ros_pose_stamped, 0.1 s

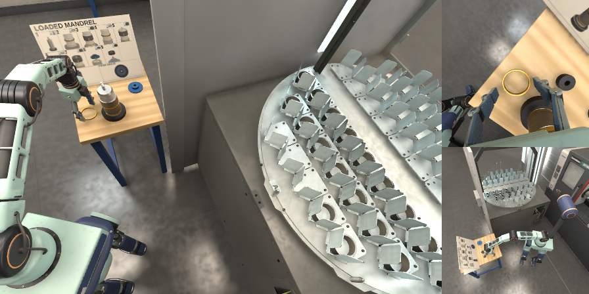R 247 -616 37, 0 1 -100, 1 -100 -1, 91. Base. Camera -381 -42 1032, -3 -48 -88, -97 -18 14
pose: {position: {x: 0.2466, y: -0.6162, z: 0.0371}, orientation: {x: -1.000, y: -0.004, z: -0.001, w: 0.006}}
gripper: {position: 0.0906}
base: {forward: 0.0000, left: 0.0000, turn_left: 0.000}

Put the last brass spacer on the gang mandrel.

pose: {position: {x: 0.2496, y: -0.6193, z: 0.0290}, orientation: {x: -1.000, y: -0.004, z: -0.001, w: 0.005}}
base: {forward: -0.0003, left: 0.0000, turn_left: 0.000}
